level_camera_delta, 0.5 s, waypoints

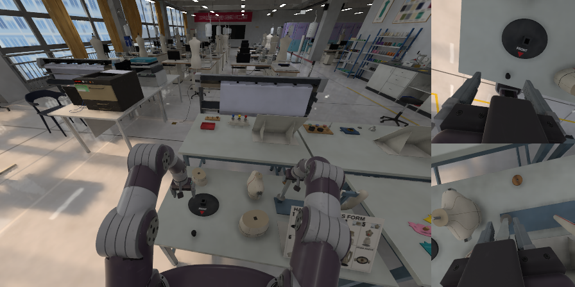R 452 726 563, 6 93 37, 99 0 -15, 43. L -172 712 451, 0 100 0, 100 0 -3, 94. Base. Camera 969, 0 62 79, 100 0 0

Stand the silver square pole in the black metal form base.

R500500500501499500457 L500500500500500500500 B500500500
